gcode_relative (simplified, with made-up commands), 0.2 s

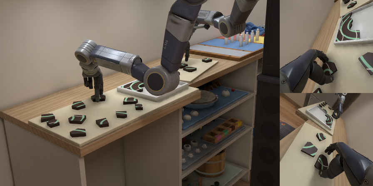R 532 -341 47, 1 1 -100, 10 100 1, 64, tips 15 8 124, 23 86 126, 6 87 126, -10 40 66, -22 39 59. L 525 226 29, 1 -1 -100, -69 73 -1, 55, tips 15 -12 125, 24 -81 126, 7 -82 125, -10 -40 66, -21 -39 60. Base. Camera -543 1140 532, 64 -69 -34, -74 -67 -4

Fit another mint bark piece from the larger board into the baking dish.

T1 G91 G1 X0.0 Y0.0 Z0.0 A0.0 B0.0 C0.0 S63.8
T2 G91 G1 X-0.1 Y-0.2 Z-1.2 A0.0 B0.0 C0.0 S53.1
T2 M100 (thumb) 0.0 -1.9 0.0
T2 M100 (index) 0.0 1.3 0.0
T2 M100 (middle) 0.0 2.1 0.0
